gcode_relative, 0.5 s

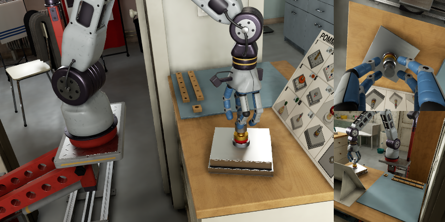R 731 -194 128, -6 -1 -100, -26 97 0, 37, tips 18 -26 146, 18 26 147, -18 26 146, -18 -25 146. Base. Camera 519 -952 600, 2 87 -48, 99 -8 -11

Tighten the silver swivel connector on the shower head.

G91 G1 X0.3 Y0.2 Z-18.0 A0.4 B-1.8 C2.1 S35.2
